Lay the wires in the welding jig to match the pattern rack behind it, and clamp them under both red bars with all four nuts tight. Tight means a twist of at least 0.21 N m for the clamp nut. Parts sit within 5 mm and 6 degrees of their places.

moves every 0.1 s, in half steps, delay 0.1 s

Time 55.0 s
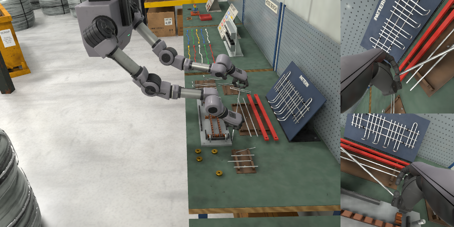C531 R571724572509595529599494486007t516531608i522562610m505544574r489540566l473538560e467657576 L595706650509595530402504517000t516462608i521447610m505455564r488458557l472460552e489650655

hold
R497518494
R495534491
R496534493
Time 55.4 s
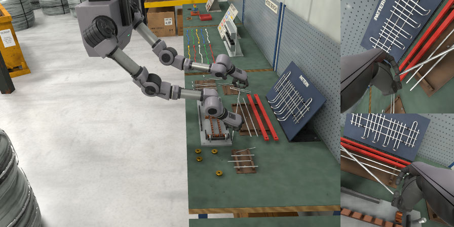C531 R571728571509595529599495486007t516531608i522562610m505544574r489540566l473538560e468656575 L595706650509595529401504517000t516462608i521447610m505455564r488458557l472460552e489650655

R500522497
R501518501
R501518504
R503516506
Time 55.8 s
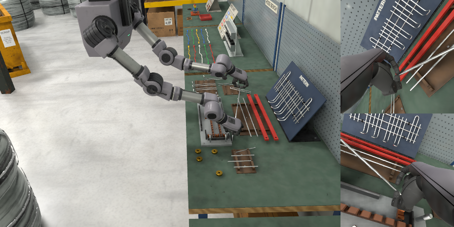C531 R571732571509595529599495486007t516531608i522562610m505544574r489540566l473538560e471654574 L595706650509595529401504517000t516462608i521447610m505455564r488458557l472460552e489650655

R501514504
hold
L500500500
R501500501
